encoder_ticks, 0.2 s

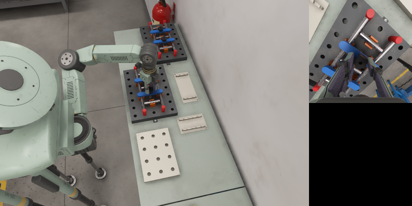R joints -94 112 71 109 63 99 -148, 576 236 110, 0 0 -100, -79 -61 0, 32. Torso joints 580. Base. Camera 462 -431 1006, 11 54 -84, 98 -20 0
974,3321,2860,3290,2763,3173,360,32,580,0,0,2048

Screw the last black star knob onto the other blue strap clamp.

973,3317,2865,3296,2767,3168,358,0,580,0,0,2048
